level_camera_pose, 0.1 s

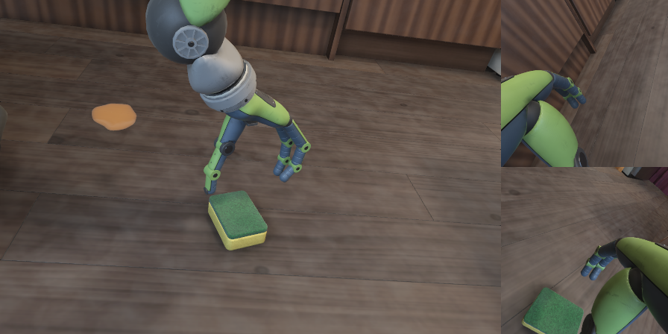R 43 346 463, 0 100 0, 89 0 46, 99, tips 15 -16 144, 23 98 144, 6 99 143. L -139 172 934, 0 100 0, -67 0 -74, 118, tips 15 27 141, 23 -110 144, 6 -110 144. Camera 452, 8 58 81, 99 -13 0
R511587366500600500589500546099t500500500i500500500m500500500 L465543484500600500433500426118t500500500i500500500m500500500

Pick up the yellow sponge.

R508593368500600499591500541101t500499499i500501500
